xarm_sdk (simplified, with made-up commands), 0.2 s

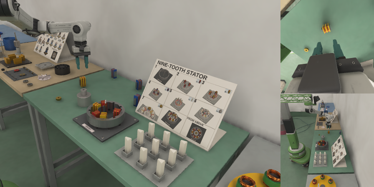R 681 -63 146, 0 0 -100, 92 -39 0, 39. Base. Camera -59 -1098 616, 70 55 -46, 64 -77 5
arm.set_servo_cartesian([681.0, -63.2, 146.2, -179.9, 0.1, 67.2])
arm.set_gripper_position(349)
base.move(0.0, 0.0, 0.0)

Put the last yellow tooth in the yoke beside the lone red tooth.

arm.set_servo_cartesian([691.3, -41.5, 118.9, -179.9, 0.1, 74.2])
